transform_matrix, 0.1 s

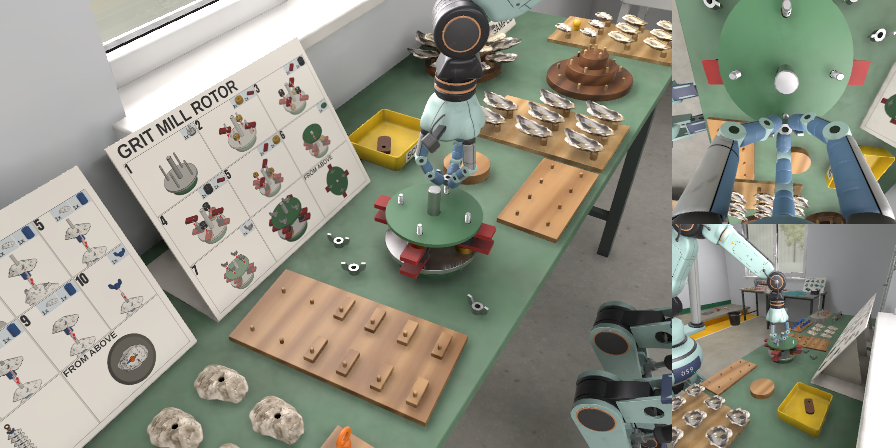R 441 165 863, 0 0 -100, 86 -51 -1, 11, tips 0 -12 146, 12 7 146, -13 7 146. Base. Camera 200 930 1441, 39 -66 -65, -88 -47 -6
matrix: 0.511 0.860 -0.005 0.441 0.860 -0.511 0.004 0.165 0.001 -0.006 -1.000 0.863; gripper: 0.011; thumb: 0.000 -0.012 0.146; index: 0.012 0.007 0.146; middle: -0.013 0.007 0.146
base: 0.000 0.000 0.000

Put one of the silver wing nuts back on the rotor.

matrix: 0.508 0.861 -0.004 0.441 0.861 -0.508 0.003 0.165 0.000 -0.005 -1.000 0.859; gripper: 0.000; thumb: 0.000 -0.003 0.141; index: 0.000 0.002 0.140; middle: 0.001 -0.001 0.139
